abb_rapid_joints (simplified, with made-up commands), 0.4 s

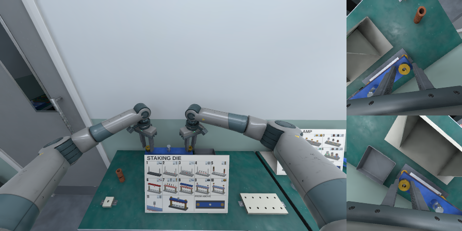R joints 79 25 -85 89 -101 89 -142, 652 -106 982, 1 0 -100, -44 90 -1, 33. L joints 69 27 -68 89 71 -100 25, 658 150 983, -1 0 -100, 52 85 -1, 51. Torso joints 809. Base. Camera 147 0 1554, 84 -1 -55, -1 -100 0
T_ROB_R: MoveAbsJ [79.1,25.3,-85.4,89.2,-100.7,89.4,-142.3], v10, fine, tool0;
T_ROB_R: g_MoveTo 32.5;
T_ROB_L: MoveAbsJ [69.0,27.4,-68.4,88.8,71.1,-100.5,24.6], v10, fine, tool0;
T_ROB_L: g_MoveTo 51.3;
Set_torso [808.8];
Set_base [0.0,0.0,0.0];

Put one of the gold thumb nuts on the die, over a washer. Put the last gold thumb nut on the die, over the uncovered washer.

T_ROB_R: MoveAbsJ [79.0,25.3,-85.7,89.1,-100.6,89.6,-142.3], v10, fine, tool0;
T_ROB_R: g_MoveTo 28.6;
T_ROB_L: MoveAbsJ [69.0,27.4,-68.4,88.7,71.1,-100.5,24.9], v10, fine, tool0;
T_ROB_L: g_MoveTo 47.4;
Set_base [-0.1,0.0,0.0];
